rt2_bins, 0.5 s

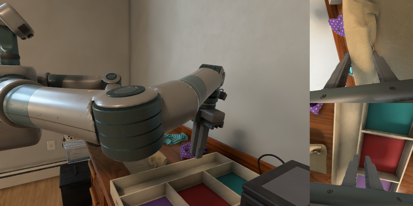R 580 -470 150, 0 14 -99, -6 -99 -14, 16. L 557 -168 42, 91 -4 -42, -42 2 -91, 54. Base. Camera 158 -876 423, 52 84 -18, 85 -52 2

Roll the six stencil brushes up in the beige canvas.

0 128 128 128 128 128 128 223 129 128 128 128 126 128 154 128 128 128
